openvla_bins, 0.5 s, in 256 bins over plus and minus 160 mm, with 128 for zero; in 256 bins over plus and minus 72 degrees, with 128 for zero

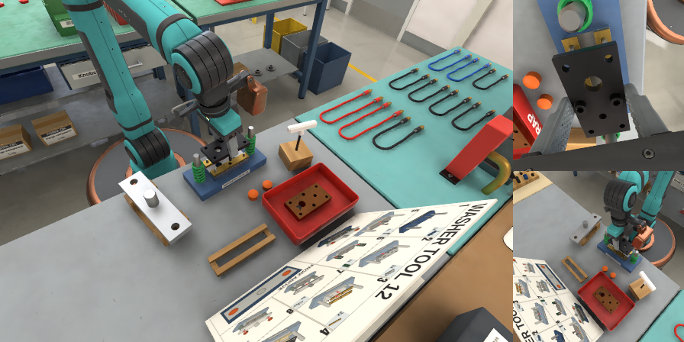R -75 -66 656, 8 54 84, -64 -62 46, 56. Camera 575, 6 -63 -77

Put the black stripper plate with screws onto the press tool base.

127 130 129 128 128 128 106
